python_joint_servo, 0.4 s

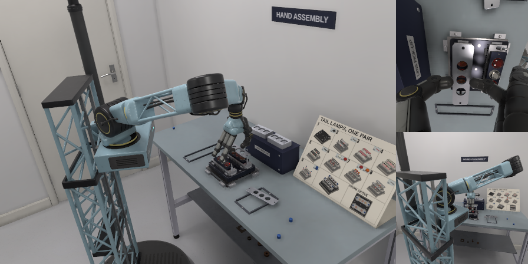R joints 43 69 76 126 -80 66 -130, 562 119 109, 0 0 -100, -88 -47 0, 32, tips 0 -30 158, 30 114 166, 0 25 160, -30 114 166. Torso joints 604. Base. Camera 405 -1268 936, -1 89 -46, 99 -4 -10
arm.servo_j([0.751, 1.206, 1.321, 2.195, -1.403, 1.160, -2.273])
arm.gripper.move(0.032)
arm.move_thumb(0.000, -0.030, 0.158)
arm.move_index(0.030, 0.114, 0.166)
arm.move_middle(0.000, 0.025, 0.160)
arm.move_ring(-0.030, 0.114, 0.166)
torso.move(0.604)
base.move(0.000, 0.000, 0.000)

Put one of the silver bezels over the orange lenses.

arm.servo_j([0.746, 1.207, 1.312, 2.197, -1.414, 1.156, -2.264])
arm.gripper.move(0.028)
arm.move_thumb(0.000, -0.028, 0.156)
arm.move_index(0.030, 0.118, 0.163)
arm.move_middle(0.000, 0.023, 0.159)
arm.move_ring(-0.030, 0.119, 0.162)
